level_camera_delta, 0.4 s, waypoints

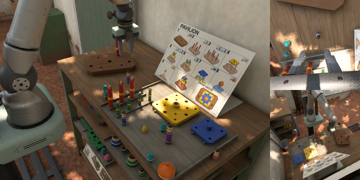R -40 487 974, 0 100 0, 89 0 46, 42. Base. Camera 1533, 0 59 81, 100 0 0

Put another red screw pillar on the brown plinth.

R514505431499450500500 B500500500
